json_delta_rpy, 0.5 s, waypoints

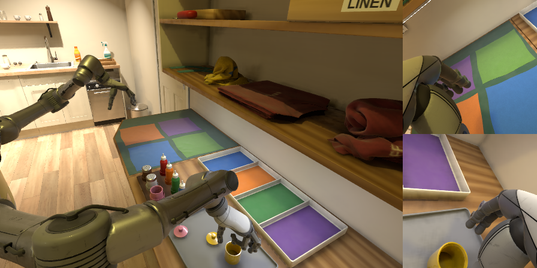R 655 -559 87, -1 0 -100, 57 -82 -1, 77, tips 11 5 134, 26 97 136, 6 98 135, -11 44 71. L 637 243 303, 0 0 -100, -100 0 0, 104, tips 9 10 133, 25 -112 135, 7 -113 135, -11 -113 131. Base. Camera 280 -839 699, 56 69 -46, 78 -62 2

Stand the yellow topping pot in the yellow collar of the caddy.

{"right": {"position": {"x": 1.3, "y": 0.7, "z": -41.3}, "rotation": {"roll": -0.1, "pitch": -0.5, "yaw": 0.3}, "thumb": {"thumb_x": -0.5, "thumb_y": -0.2, "thumb_z": -0.1}, "index": {"index_x": 0.0, "index_y": 0.2, "index_z": 0.0}, "middle": {"middle_x": 0.0, "middle_y": 0.1, "middle_z": 0.0}, "ring": {"ring_x": 0.0, "ring_y": 0.1, "ring_z": -0.3}}, "left": {"position": {"x": -0.1, "y": 0.9, "z": -0.2}, "rotation": {"roll": 0.0, "pitch": -0.1, "yaw": 0.0}}}
